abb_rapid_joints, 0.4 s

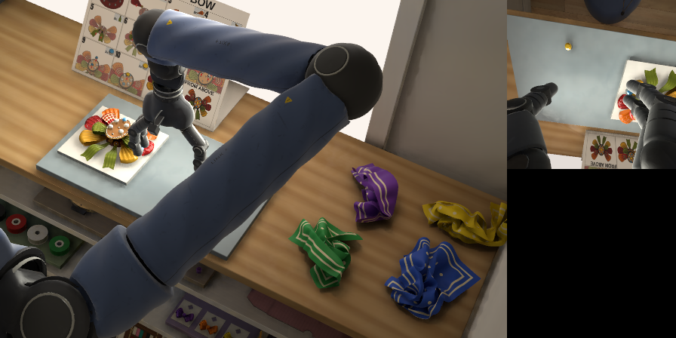R joints 125 27 -115 121 -70 22 86, 631 -79 110, 0 -3 -100, -8 100 -3, 120, tips 0 -72 177, 15 71 178, -15 71 179. Torso joints 555. Camera -436 -730 1416, 63 27 -73, 47 -88 8
MoveAbsJ [124.6,27.2,-114.8,120.8,-69.5,21.9,86.1], vmax, fine, tool0;
g_MoveTo 119.8;
Set_thumb [0.0,-71.6,176.7];
Set_index [15.2,70.5,177.8];
Set_middle [-15.2,70.9,178.6];
Set_torso [554.5];

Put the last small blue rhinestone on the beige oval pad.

MoveAbsJ [123.7,23.0,-114.1,117.4,-68.8,22.7,86.9], vmax, fine, tool0;
Set_thumb [0.0,-71.7,176.6];
Set_index [15.2,70.5,178.8];
Set_middle [-15.2,70.6,178.8];
